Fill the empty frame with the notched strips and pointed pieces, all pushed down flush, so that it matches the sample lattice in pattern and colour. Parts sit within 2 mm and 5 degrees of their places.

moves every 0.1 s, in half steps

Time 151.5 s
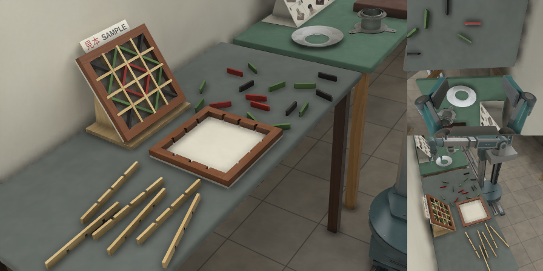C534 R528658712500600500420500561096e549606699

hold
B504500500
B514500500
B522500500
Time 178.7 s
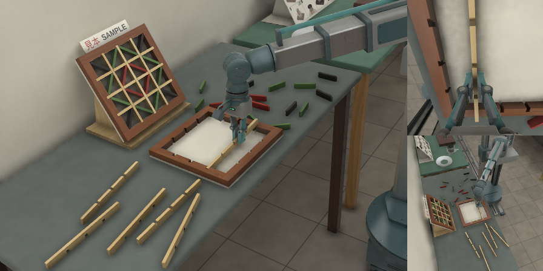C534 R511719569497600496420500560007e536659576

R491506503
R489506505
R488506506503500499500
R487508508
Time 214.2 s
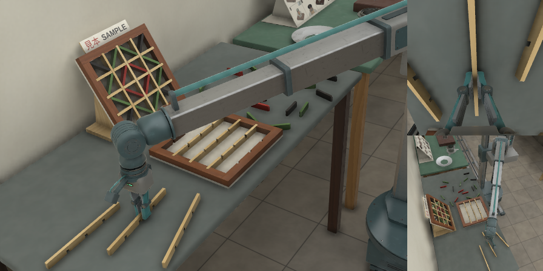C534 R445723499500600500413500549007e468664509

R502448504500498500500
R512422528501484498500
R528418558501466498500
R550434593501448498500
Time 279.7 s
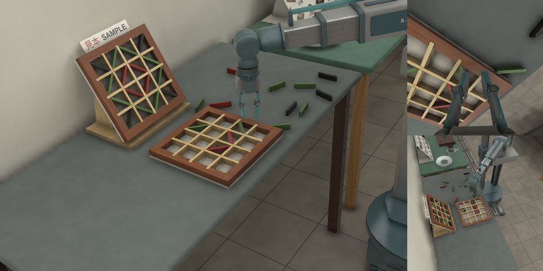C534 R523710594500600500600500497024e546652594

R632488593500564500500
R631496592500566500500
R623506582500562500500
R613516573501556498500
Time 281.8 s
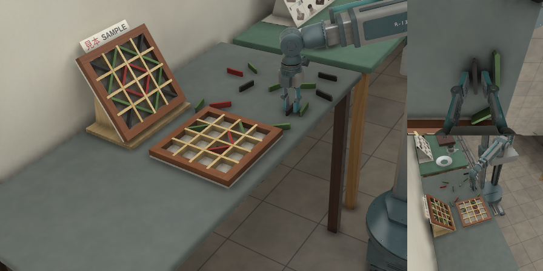C534 R556723616500600500583500444024e580661614

R500500500
hold
hold
hold
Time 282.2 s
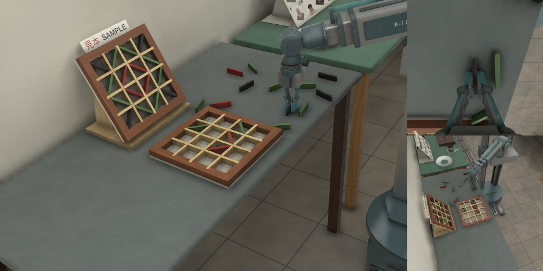C534 R556723616500600500583500444007e580661614

hold
hold
hold
hold
R500478500
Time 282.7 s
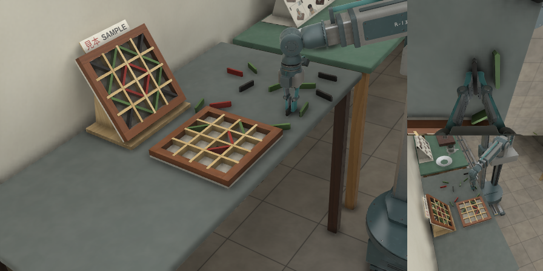C534 R556723616500600500583500444007e580661614

R497454498
R485428483499496502500
R468420461499490502500
R445436428499482502500
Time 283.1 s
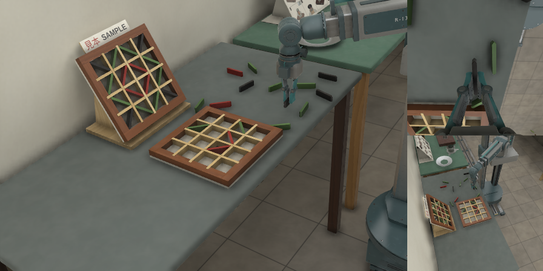C534 R553712613500600500584500446007e579653612

R424460399497476501500
R410482377496470502500
R403494366494466501500
R404498364494462501500
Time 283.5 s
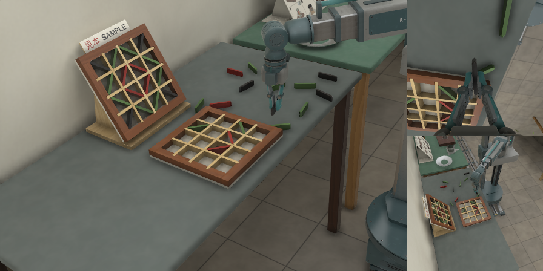C534 R539708594499600498592500461007e566649599

R408500369493460503500
R409502372493460503500
R408502376493460503500
R406502375494460501500
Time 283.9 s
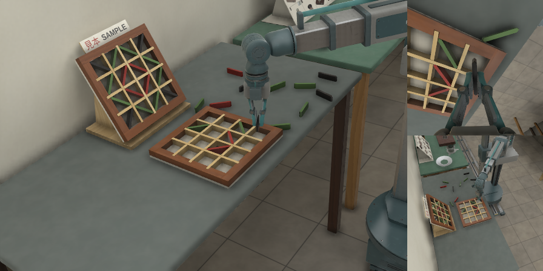C534 R524709573499600495599500483007e551650582

R406502375494460501500
R406504375494462501500
R410508377494466501500
R416516386494472501500
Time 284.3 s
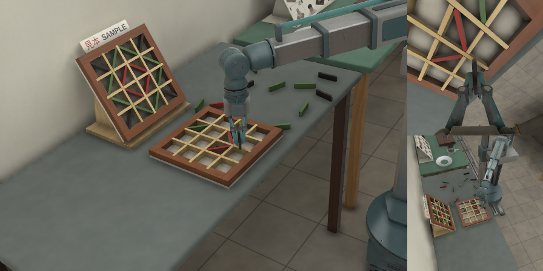C534 R509709553500600493600500504007e535650566

R425524400497476501500
R441528423497484501500
R459528447497488501500
R477520470
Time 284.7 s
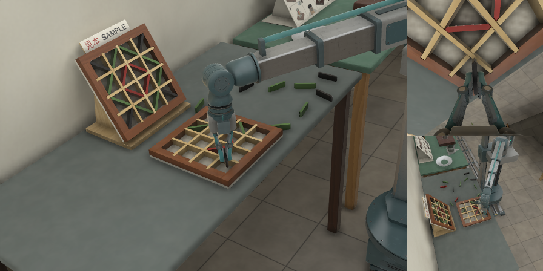C534 R499714541501600491599500513007e523654554

hold
hold
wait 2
R497506501
R497510501
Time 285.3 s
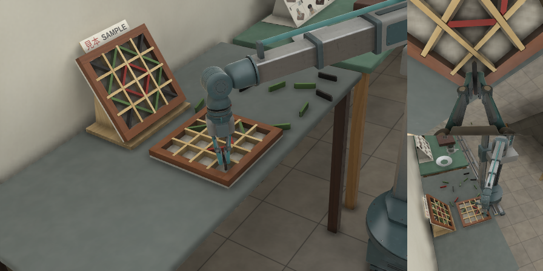C534 R499715539501600491599500514007e522655553

R498510503
R498508506503500499500
R498506506509500501500
R499508502513500502500
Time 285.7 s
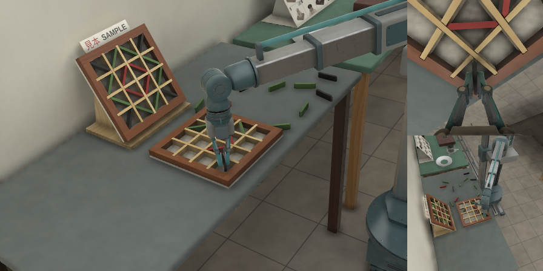C534 R498716540501600492599500514007e521657553

R499516497515500503500
R501524496513500502500
R499528497
R499526497
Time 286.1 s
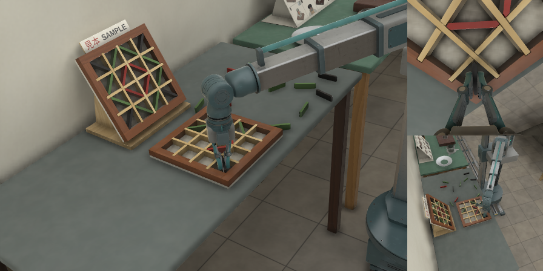C534 R498719540500600500599500514007e522659548

R500518500
R500510500
hold
hold
R500506500500500500515
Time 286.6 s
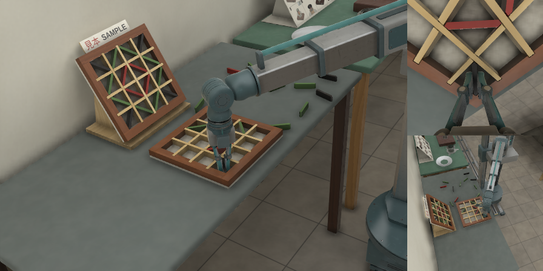C534 R498721540500600500599500514007e522661548

R500506500500500500509
hold
hold
R500486500
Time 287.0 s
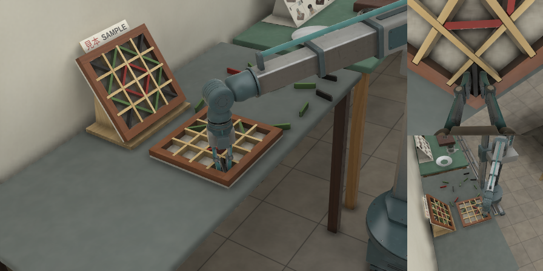C534 R498722540500600500599500514016e522662548

R500462500
R511442512498500499508
R531434533499498497500
R556444563499494494500
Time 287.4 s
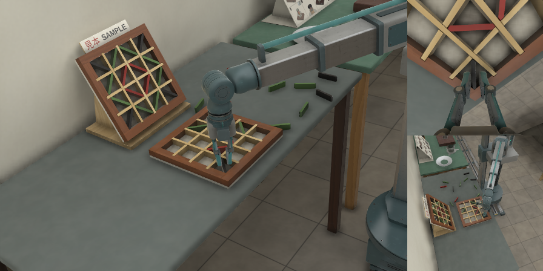C534 R500714541500600500599500514016e523655550

R581462590497490493500
R598480608497486491500
R607492617495484489500
R609498621495484487500
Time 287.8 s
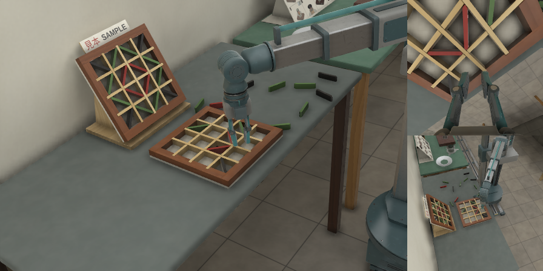C534 R514710557505600498598496521024e535651565

R610500619496482485500
R610498619497480483500
R610496619497480483500
R609496621497478483500
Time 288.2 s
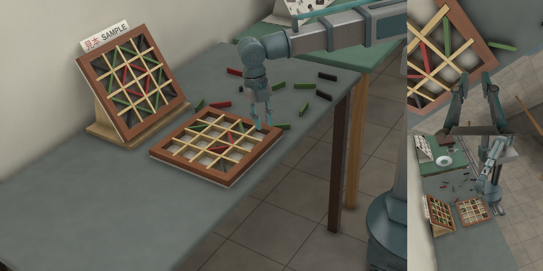C534 R532709576513599496594489531024e549651583

R609498624497478483500
R609502624500478483500
R606508624500480483500
R606508624500480483500
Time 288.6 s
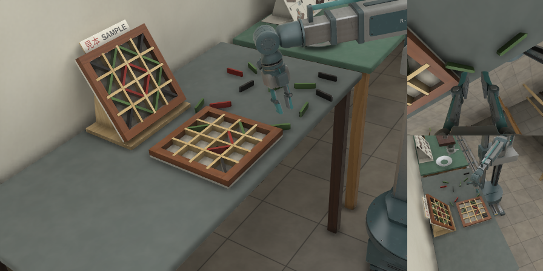C534 R550709596522597497589481543024e562651599

R608506622500480483500
R610502622501480484500
R614500624500482486500
R613502619502484487500
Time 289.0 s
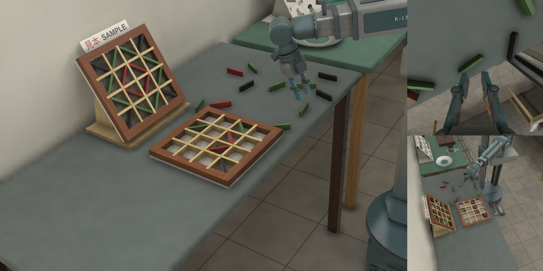C534 R567710616531595499581474552024e574653614

R605508609502488489500
R588514584501490491500
R563520563502492494500
R539518542
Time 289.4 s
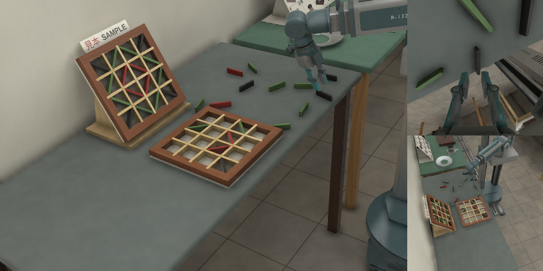C534 R583712631535593501577471557024e587655625

R519514522
hold
hold
R500500500
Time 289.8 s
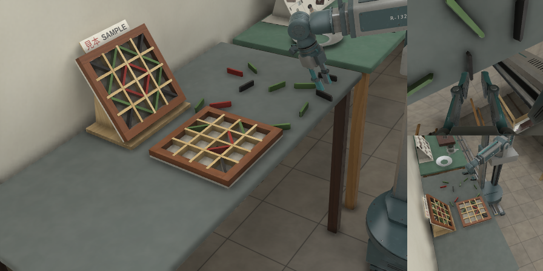C534 R585714634536593502576469558024e588656627

hold
R500502500
R501520498500502500500
R501540498500504500500
R502550497
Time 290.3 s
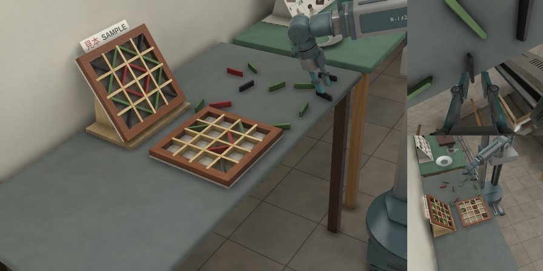C534 R585717634536593501576469557024e588658627

R499548497
R499532497
hold
R500506500
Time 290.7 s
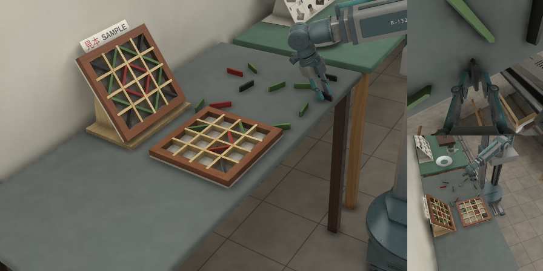C534 R585722634536593501577469556024e588663627

R500502500500500500476
hold
hold
hold
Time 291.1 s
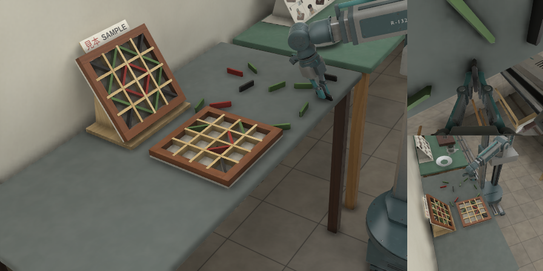C534 R585723634536593501577469556008e588663627

hold
hold
hold
hold
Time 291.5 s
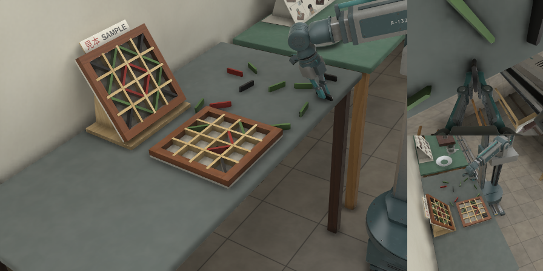C534 R585723634536593501577469556007e588663627

R500478500
R498454499
R486428485497490501500
R467420467495476504500
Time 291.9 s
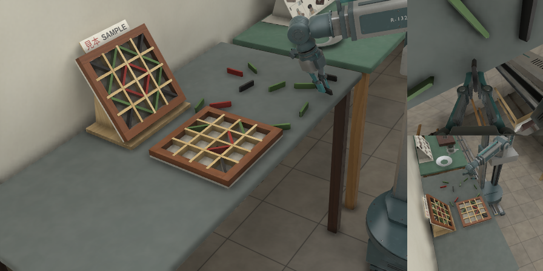C534 R584715633536593502576470558007e588659627

R438434438491462506500
R412456416487452508500
R390478398484446506500
R381490391484444506500
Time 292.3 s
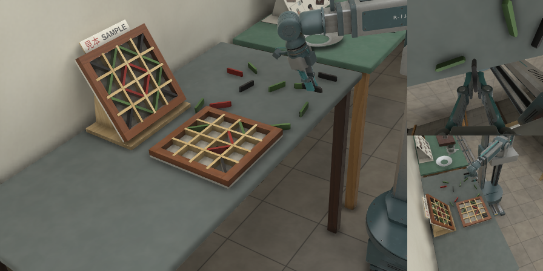C534 R570708620532595504558477578007e579651616

R379496393482444505500
R384498394482444505500
R387500393481444504500
R389504390482444502500
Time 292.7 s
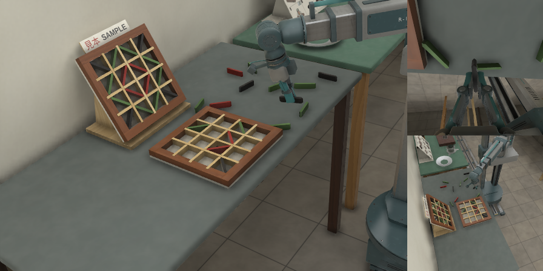C534 R551707602528596505531486594007e562651602

R386506390481444499500
R387510393481444499500
R397516400482450498500
R411522410485456497500
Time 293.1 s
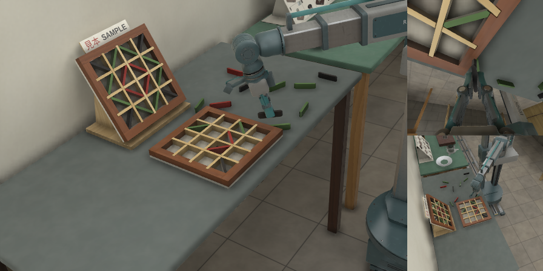C534 R534709585528596504502495600007e544652588

R434526430489464498500
R452526453492474497500
R472520474494484498500
hold
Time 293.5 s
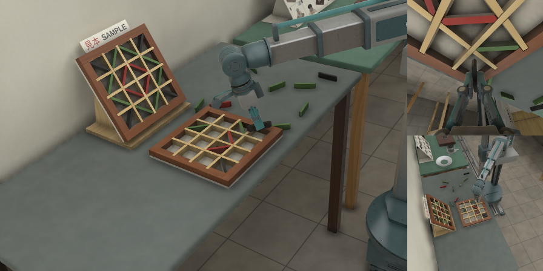C534 R526713577529596504487500599007e534656579

hold
hold
hold
R500508500
R500518500
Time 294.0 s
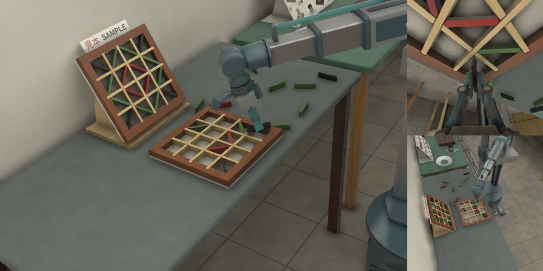C534 R526714577529596504487500599007e534656579

R498520499
R496514499501500503500
R497508498500500507500
R500508500498500513500
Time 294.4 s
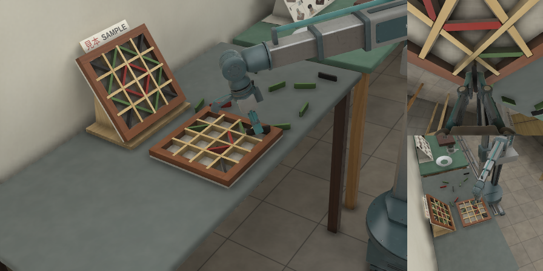C534 R525716577527596504487500599007e534658579

R503516499497500515500
R504522501498500513500
R504526501
R503524499
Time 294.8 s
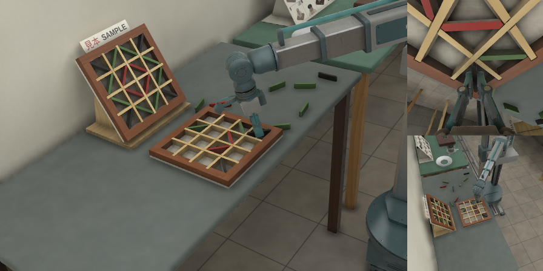C534 R526720577521598503487500599007e538660580

R502518501
hold
hold
hold
R502504501500500500514
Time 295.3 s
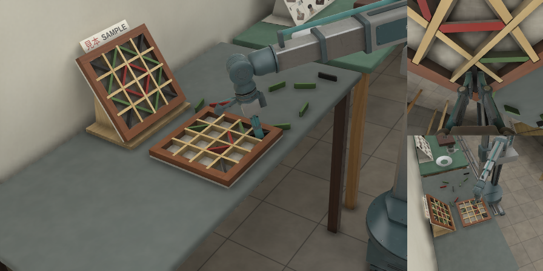C534 R526721577520598503487500599007e538661580

R502504501500500500509
hold
hold
hold
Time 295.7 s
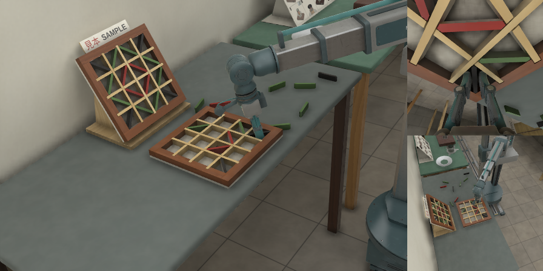C534 R526721577521598503487500599016e539662580

hold
R501488498
R501464498
R514442507499502504504
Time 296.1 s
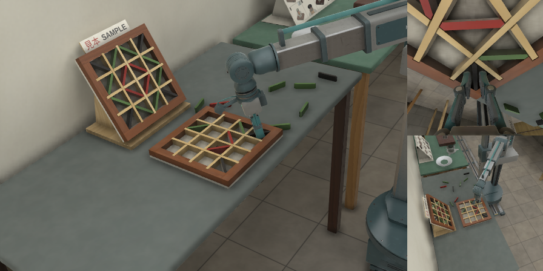C534 R526718577520598503487500599016e539660580

R535430524498504513500
R563444546497508522500
R585474561497512529500
R588504563497514529500
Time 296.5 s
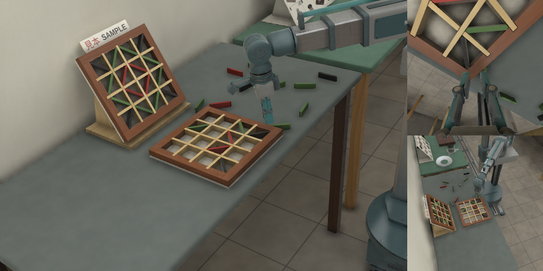C534 R536711584509600501491500600020e552651586

R574526551499512523500
R549528534500508514500
hold
R508508506
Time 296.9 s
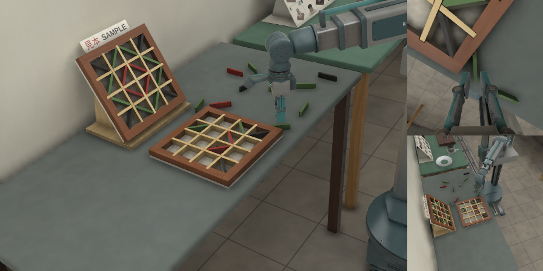C534 R544714589500600500496500600020e568654592

hold
hold
R500518500
R498536499
R500548500
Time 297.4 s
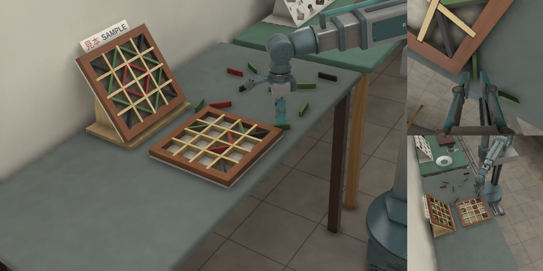C534 R544717589500600500496500600020e568656592

R501544498
R503530499
hold
R500506500
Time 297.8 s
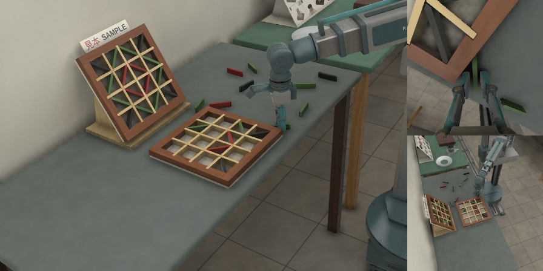C534 R544722589500600500496500600020e568661592

R500502500499500502480
hold
hold
hold
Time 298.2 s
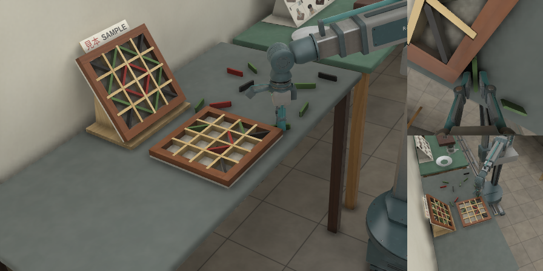C534 R544723589500600500496500600012e569661592

hold
hold
hold
hold
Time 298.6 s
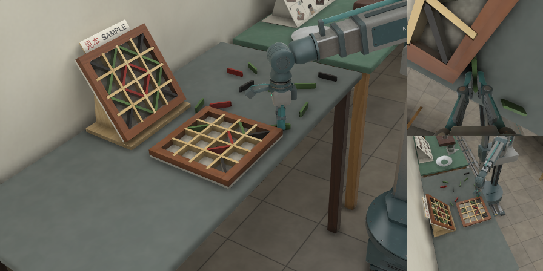C534 R544723589500600500496500600007e569661592

hold
hold
R498486499
R497468501
R499448502
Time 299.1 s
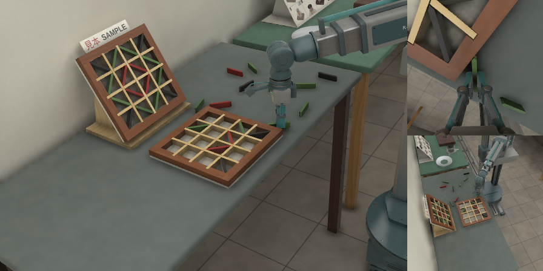C534 R544720589499600500496500600007e569659592

R496436499
R477438477501498498500
R450444449501496496500
R420462416502494494500
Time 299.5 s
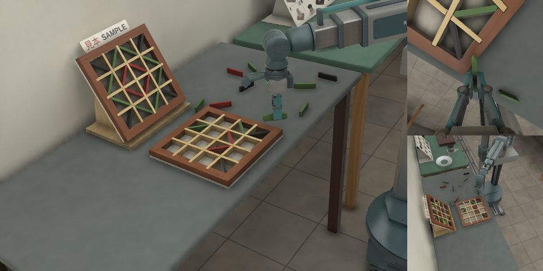C534 R540710585501600500494500600007e566651590

R397476393500492493500
R385492382501490491500
R381500380500490490500
R392510385500492493500
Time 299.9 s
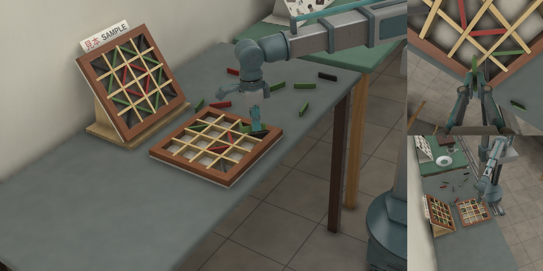C534 R521708567506600501489500599007e545649574

R409516396499492494500
R432524419501494496500
R455530442499496497500
R474524467
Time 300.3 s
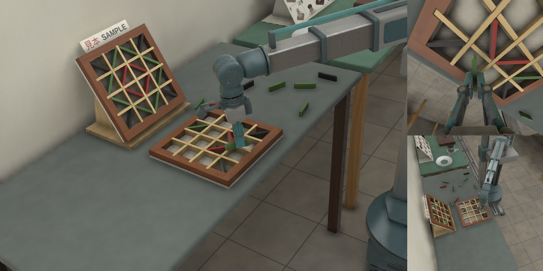C534 R510712554508600502486500599007e530653561

hold
hold
hold
hold
R500510500
